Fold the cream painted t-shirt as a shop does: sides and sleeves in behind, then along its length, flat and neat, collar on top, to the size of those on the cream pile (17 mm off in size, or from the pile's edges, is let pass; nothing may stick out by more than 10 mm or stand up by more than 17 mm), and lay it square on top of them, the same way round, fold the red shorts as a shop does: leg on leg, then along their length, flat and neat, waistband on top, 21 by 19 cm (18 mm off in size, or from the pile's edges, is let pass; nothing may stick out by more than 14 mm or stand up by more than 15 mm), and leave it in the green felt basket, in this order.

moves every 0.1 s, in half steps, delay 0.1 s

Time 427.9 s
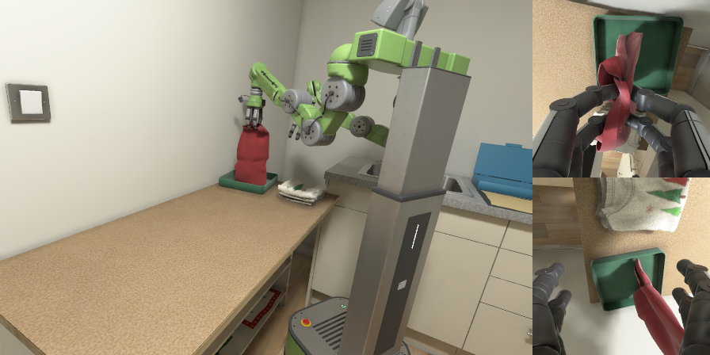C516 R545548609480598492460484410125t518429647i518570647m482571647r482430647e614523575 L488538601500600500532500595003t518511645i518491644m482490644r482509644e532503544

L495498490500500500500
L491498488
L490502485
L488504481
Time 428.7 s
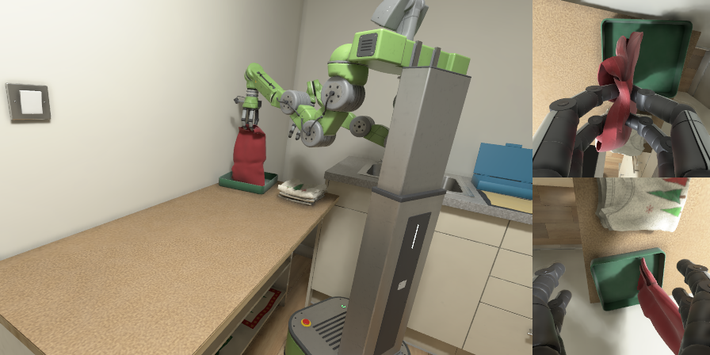C516 R545548609480598492460484410125t518429647i518570647m482571647r482430647e614523575 L483541596500600500532500595003t518511645i518491644m482490644r482509644e530505541

L496506491
L499504495
L500502496
L502502497
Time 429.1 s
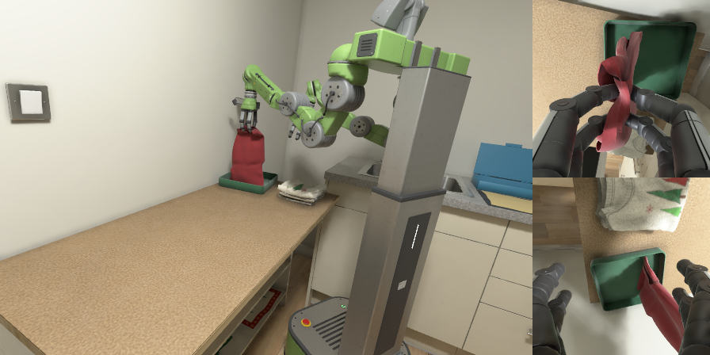C516 R545548609480598492460484410125t518429647i518570647m482571647r482430647e614523575 L481542595500600500532500595003t518511645i518491644m482490644r482509644e529506540

L503502499499500502500
L503506499
L503510502
L504516505497500501500
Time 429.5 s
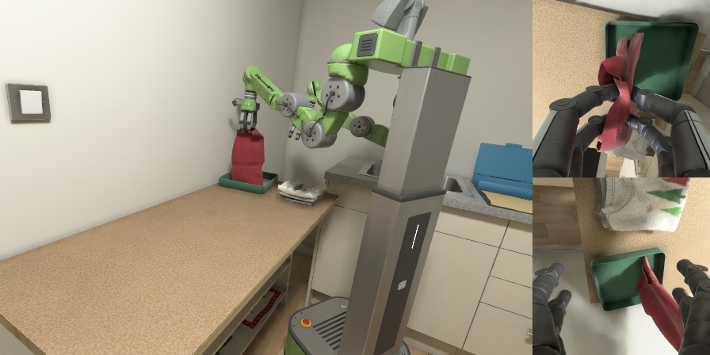C516 R545548609480598492460484410125t518429647i518570647m482571647r482430647e614523575 L481544595499600499532501595003t518511645i518491644m482490644r482509644e530507540

L506518506
L505518510496500502500
L507520516496500502500
L511520521496500502500
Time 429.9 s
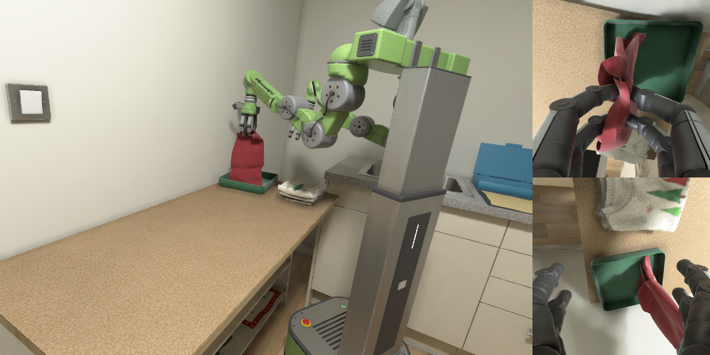C516 R545548609480598492460484410125t518429647i518570647m482571647r482430647e614523575 L482548597499600497532504595003t518510645i518491644m482490644r482509644e529510543

L513520524
L512516526497500501500
L512514526
L512512526499500502500
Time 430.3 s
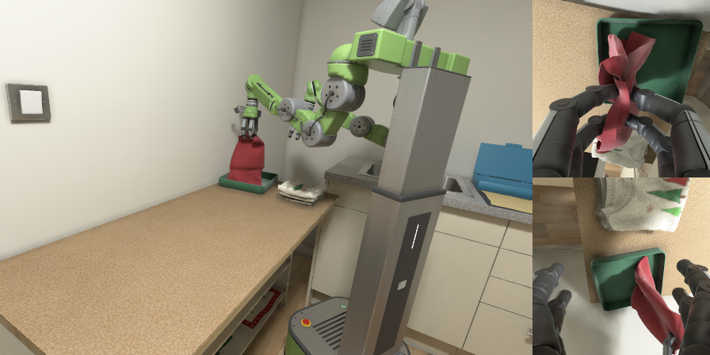C516 R545548609480598492460484410125t518429647i518570647m482571647r482430647e614523575 L484552603498600494532506595003t518510644i518491644m482490644r482509644e529512547

L512512526499500502500
L512510526
L514510527
L515508530499500502500
